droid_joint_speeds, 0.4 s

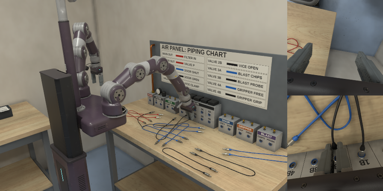R joints 3 61 13 70 4 16 -5, 628 -209 48, 35 0 -94, 1 100 1, 12. L joints 43 20 6 114 0 40 -43, 325 431 236, 0 0 -100, 0 100 0, 94. Torso joints 796. Base. Camera -624 -1283 802, 59 73 -34, 76 -64 -6

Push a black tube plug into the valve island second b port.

[0.00, 0.10, -0.07, -0.14, -0.02, 0.11, 0.02, 1.00, 0.00, 0.00, 0.00, 0.00, 0.00, 0.00, 0.00, 0.00, 0.000, 0.000, 0.000, 0.000]
